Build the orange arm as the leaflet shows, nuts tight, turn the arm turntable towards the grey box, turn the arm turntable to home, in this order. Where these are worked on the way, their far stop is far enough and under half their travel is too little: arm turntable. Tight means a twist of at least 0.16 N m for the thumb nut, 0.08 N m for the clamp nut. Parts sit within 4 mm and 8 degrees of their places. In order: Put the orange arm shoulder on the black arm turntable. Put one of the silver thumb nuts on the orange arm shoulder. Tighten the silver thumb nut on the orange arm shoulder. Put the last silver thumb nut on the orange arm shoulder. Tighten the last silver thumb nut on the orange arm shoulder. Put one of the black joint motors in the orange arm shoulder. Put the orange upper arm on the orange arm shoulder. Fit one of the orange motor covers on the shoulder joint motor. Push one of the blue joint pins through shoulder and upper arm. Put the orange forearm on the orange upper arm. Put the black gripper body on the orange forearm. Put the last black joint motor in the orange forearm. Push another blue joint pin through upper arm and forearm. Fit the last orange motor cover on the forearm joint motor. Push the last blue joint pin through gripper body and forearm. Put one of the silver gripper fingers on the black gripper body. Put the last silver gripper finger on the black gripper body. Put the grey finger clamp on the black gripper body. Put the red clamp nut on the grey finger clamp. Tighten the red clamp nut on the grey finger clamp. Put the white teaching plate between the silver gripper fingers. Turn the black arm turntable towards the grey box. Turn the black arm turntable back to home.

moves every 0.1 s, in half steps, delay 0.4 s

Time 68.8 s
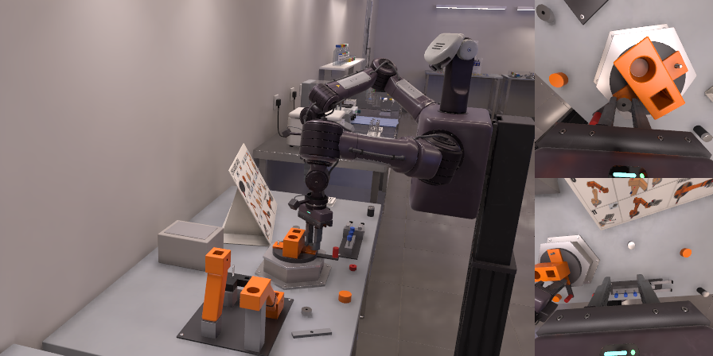C516 R542620657499600500527500596046e603532695 L542656598499600499447500585026e537558530

L502498500500606500500e501480510
L502498498500608500500e501482510
L502500498500608500500e503482510
L502500498500600500515
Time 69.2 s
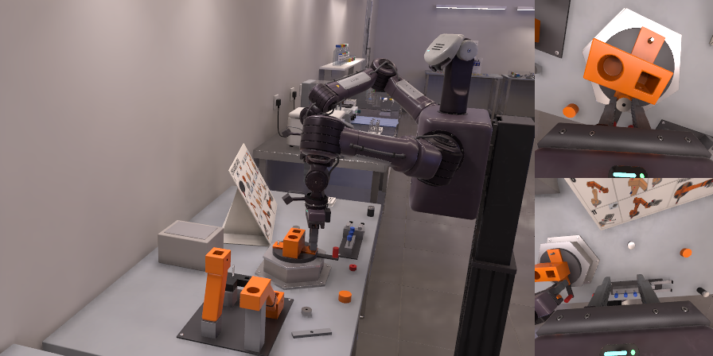C516 R541621657499600500527500596046e603532695 L542656598499600500509500600025e537555531

L502498498500560500506
L502498498498520500500
hold
hold
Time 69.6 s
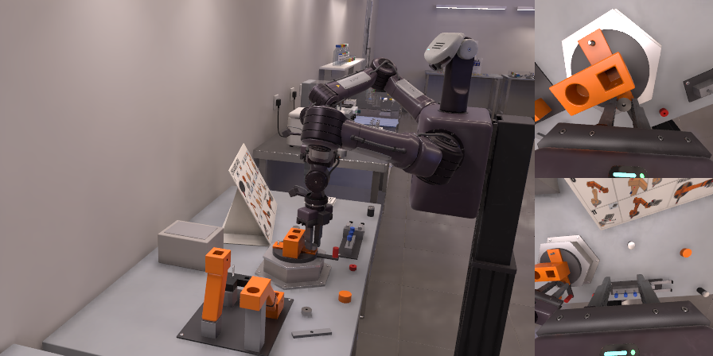C516 R542621657499600500527500596046e603531695 L542656598499600500579500561025e538551533

hold
L502500500
hold
hold
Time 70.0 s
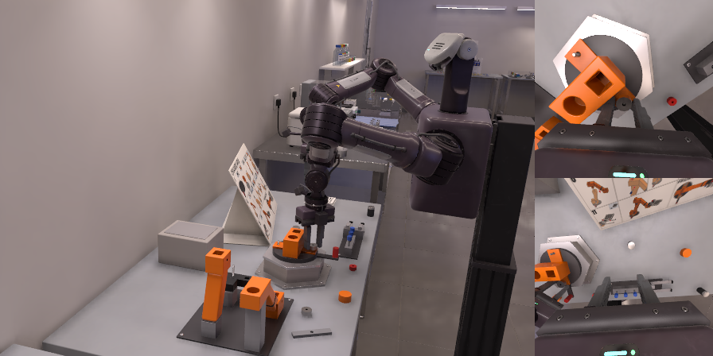C516 R542620657499600500527500596046e603531695 L542656598500600500589500546031e538549533

L502498500
hold
L502498500502492502500
L502498500502454502500
L502500498500414500500
L502500498500396500500e496518498
L502498500500392500500e498516498
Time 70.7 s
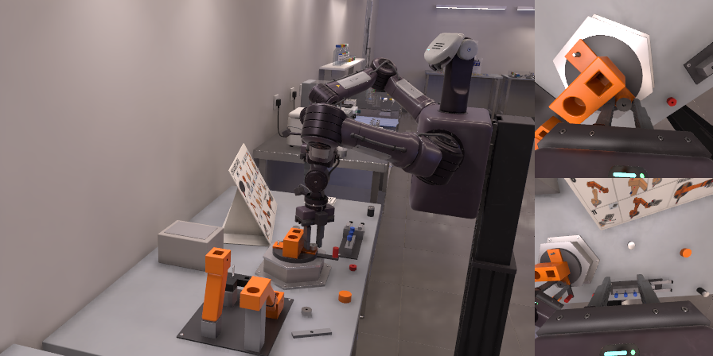C516 R541620657499600500527500596046e603531695 L542656598499600500588501547031e538550534

L502498500500394500500e496520496
L502500500500394500500e496520496
L502500500500392500500e496518498
L502500500500400500500e496518498
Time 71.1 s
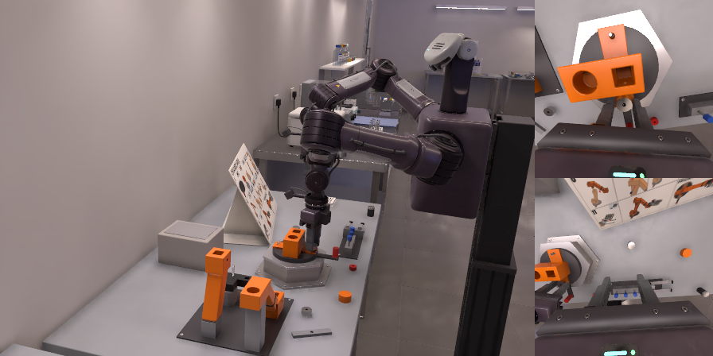C516 R541621657499600500527500596046e603531695 L542656598499600500542501591031e537553532

L502498500500440502500
L502498498500480502500
hold
L502500500500500500491
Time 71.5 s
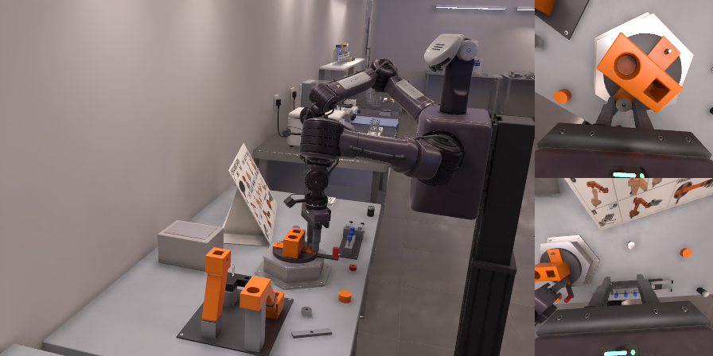C516 R541620657499600500527500596046e604532695 L542656598500600499462500592031e537557531

hold
hold
hold
hold
L502498500
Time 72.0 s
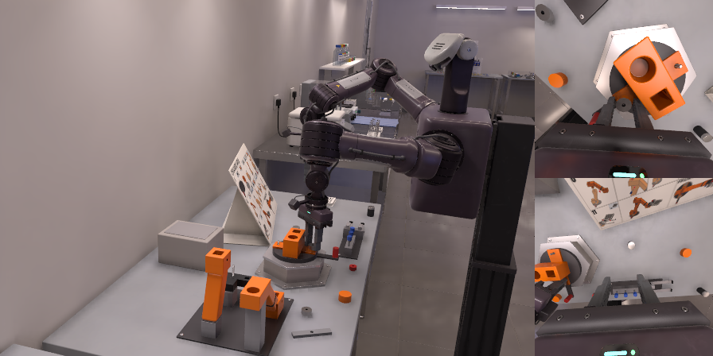C516 R542621657499600500527500596046e603532695 L542656598499600499446500584031e537558530

L502498500500508500500
L502498500500546500500
L502498500500586500500
L502498500500604500500e503480508
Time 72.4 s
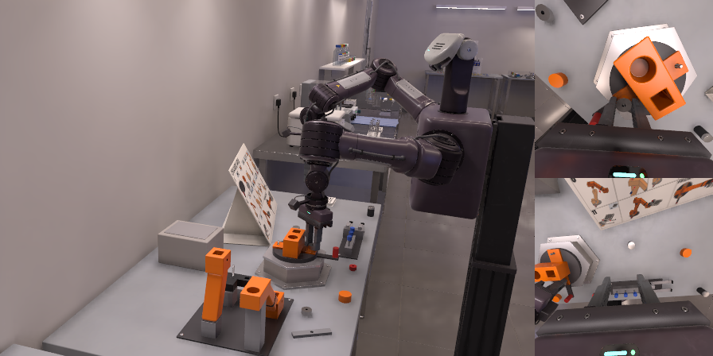C516 R542620657499600500527500596046e603532695 L542656598499600499446500584026e537558530

L502498500500608500500e503476510
L502498500500608500500e501482508
L502498500500608500500e501482510
L502498500500606500500e503482510
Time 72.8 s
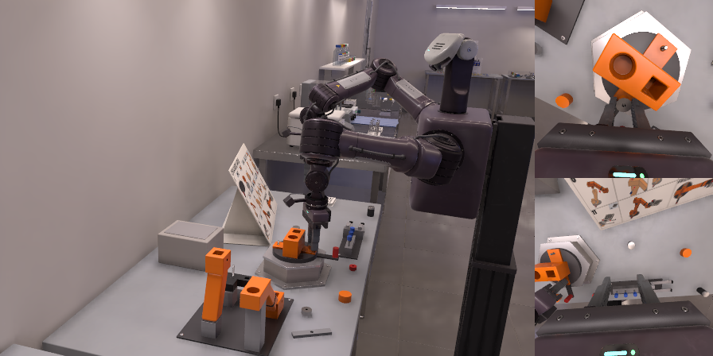C516 R541620657499600500527500596046e603532695 L542656598499600500488500599025e537557531

L502498500498598500515e503484510
L502498498500562500506e503490508
L502498498500520500500e500496504
hold
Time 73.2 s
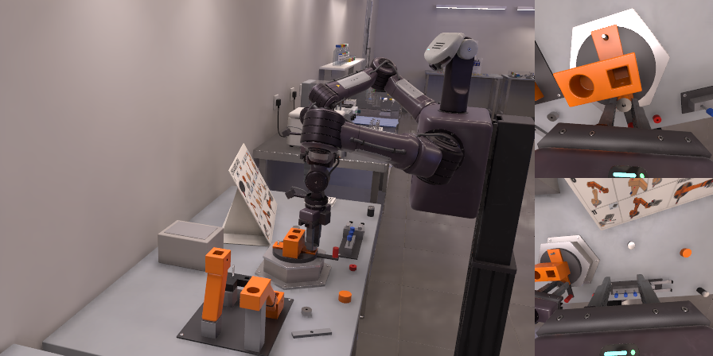C516 R541620657499600500527500596046e603531695 L542656598499600500566500575025e537552532

hold
hold
hold
hold
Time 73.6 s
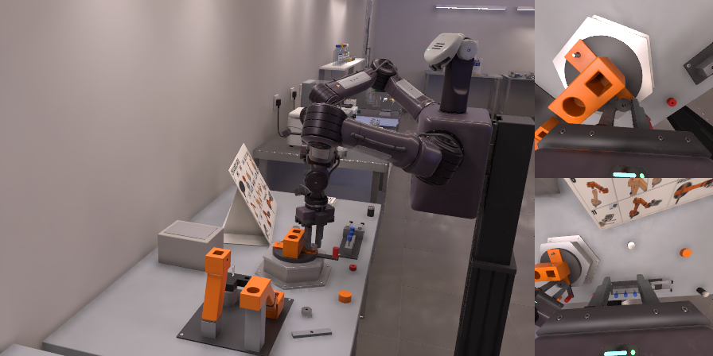C516 R541620657499600500527500596046e603531695 L542656598499600500589500546025e538549533

hold
L502498500
L502498500500494500500
L502498500500454500500
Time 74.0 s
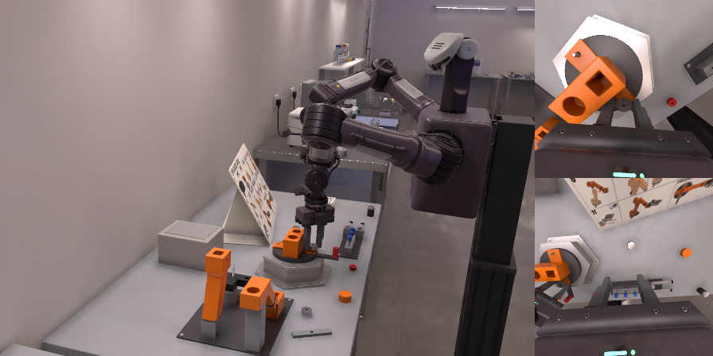C516 R542621657499600500527500596046e603531695 L542656598499600500589500546031e538549533

L502500500500414500500
L502500500500396502500
L502498500500392502500e496518496
L502498500500394500500e498514496
L502500498500394500500e498518496
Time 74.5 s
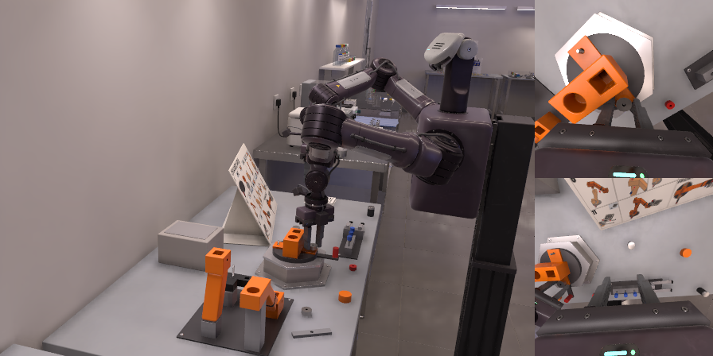C516 R542620657499600500527500596046e603531695 L542656598500600500580500559031e538550533

L502500500500394500500e496518496
L502498500500400500500e496516498
L502498500500438500500
hold
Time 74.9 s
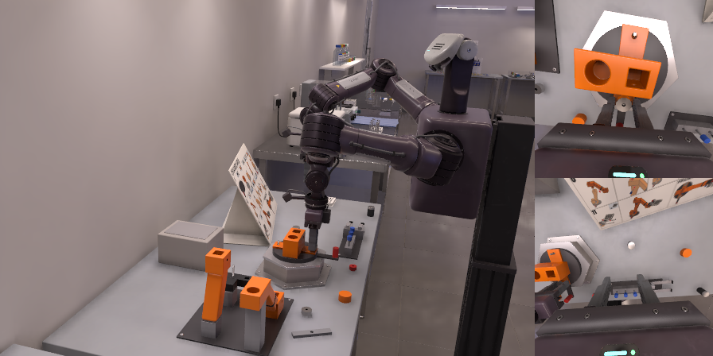C516 R542621657499600500527500596046e603532695 L542656598499600500512501599031e537555531

L502500498500498502500
L502500498500500502491
hold
L502498500
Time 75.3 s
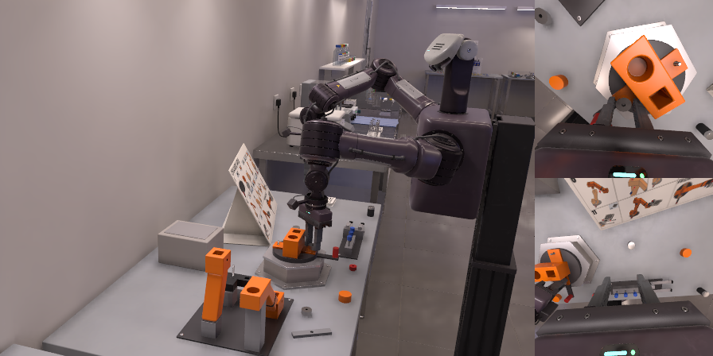C516 R541620657499600500527500596046e603532695 L542656598500600499447500585031e537558530

hold
hold
hold
L502498500500508500500
L502498500500546500496
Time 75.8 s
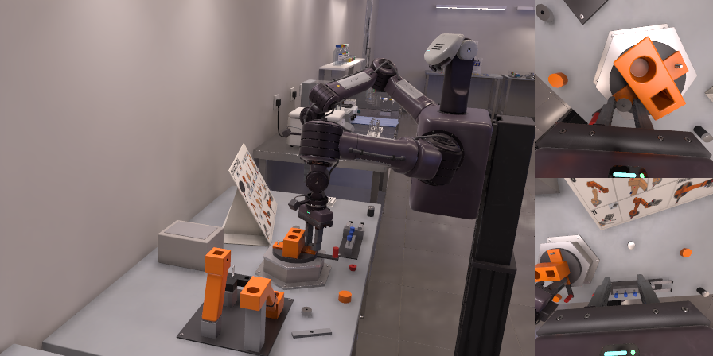C516 R542620657499600500527500596046e603532695 L542656598499600499446500584031e537558530

L502500500500586500500
L502500500500604500500e501482508
L502500500500608500500e503478510
L502498500500608500500e503482510
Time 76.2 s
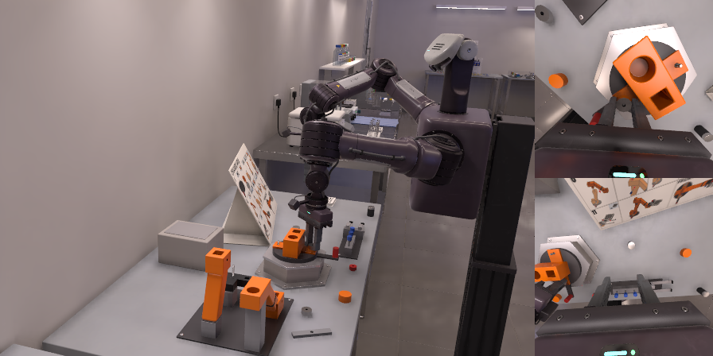C516 R542620657499600500527500596046e603532695 L542656598499600499448500586026e537558530

L502498500500606500500e501484510
L502498500498606500500e503482512
L502498500498600500514e503482512
L502498500500562500506e501490508
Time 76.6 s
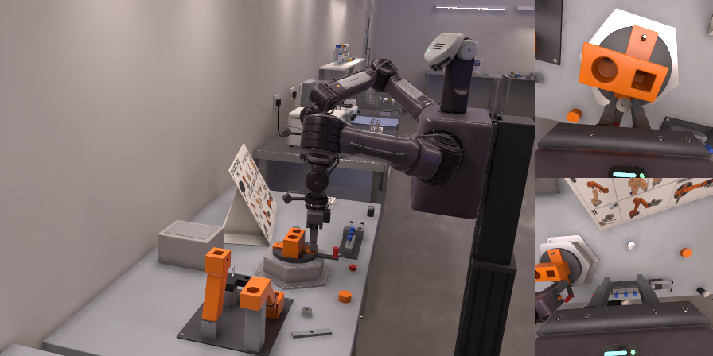C516 R542621657499600500527500596046e603532695 L542656598499600500520500598025e537554531

hold
hold
hold
hold
